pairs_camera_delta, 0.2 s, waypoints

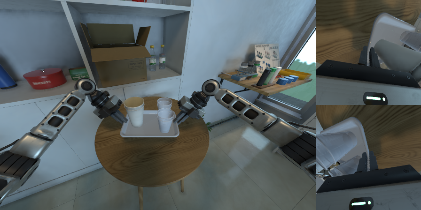R 92 78 503, -55 68 48, 84 45 32, 8. L -163 76 501, 54 69 48, 84 -45 -31, 8. Base. Head 0 35. Camera 471, 0 -82 -57

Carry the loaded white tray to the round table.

R: position x=+0 y=+0 z=+2 grip=-2 | L: position x=+0 y=+0 z=+1 rotation rx=+0.0 ry=-0.1 rz=+0.0 grip=-1 | head pan=+0.1 tilt=+0.0
